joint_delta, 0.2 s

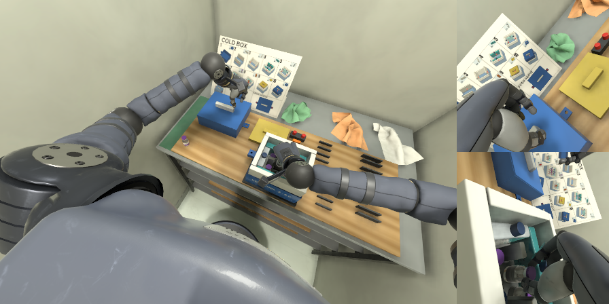R joints 70 27 -110 115 9 -70 64, 473 -27 109, 34 -22 -91, 73 67 11, 7, tips 15 32 124, 16 63 125, 7 45 63, -10 42 57, -22 42 51. L joints 41 43 -38 100 48 -72 17, 592 231 199, 0 0 -100, -94 33 0, 15, tips 15 -25 125, 15 -68 125, 6 -44 74, -10 -40 66, -22 -39 60. Torso joints 809. Base. Camera 110 30 684, 44 23 -87, 45 -89 0

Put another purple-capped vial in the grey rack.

R493499498492492505502493t501514496i502487496m500500500r500500500l501499501 Lt500500500i500501500m500500500r500500500l500500500 B500500500
